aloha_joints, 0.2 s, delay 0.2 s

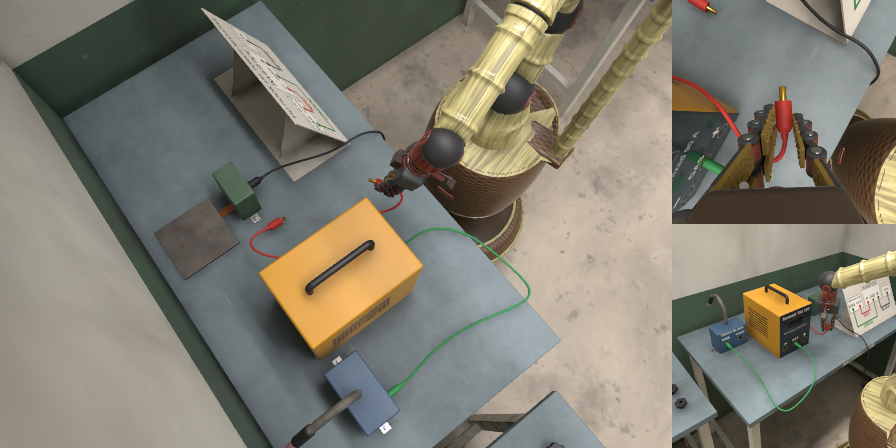R joints -4 -26 37 107 -24 59 87, 432 -65 962, 10 -34 -94, -95 -33 2, 20. Torso joints 41. Base. Camera 883 223 2136, -23 -25 -94, -66 75 -4
[-0.074, -0.446, 0.654, 1.861, -0.414, 1.031, 1.518, 0.15, 0.041, 0.000, 0.000, 0.000]

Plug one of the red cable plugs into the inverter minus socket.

[-0.226, -0.515, 0.670, 1.948, -0.405, 0.919, 1.363, 0.00, 0.041, 0.000, 0.000, 0.000]
